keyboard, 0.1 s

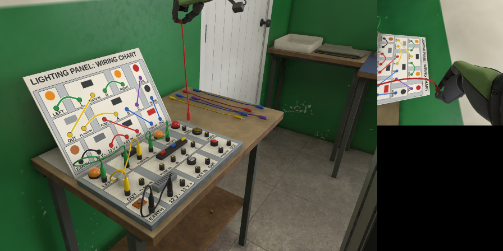R -21 124 890, -29 72 63, -96 -23 -17, 0, tips 14 38 124, 16 59 126, 6 45 63, -10 43 55. Camera 1332, 0 47 88, 100 -1 0

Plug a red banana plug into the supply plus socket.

> a2 r1 s6 q2 thumb 0 -3 2 index -1 4 3
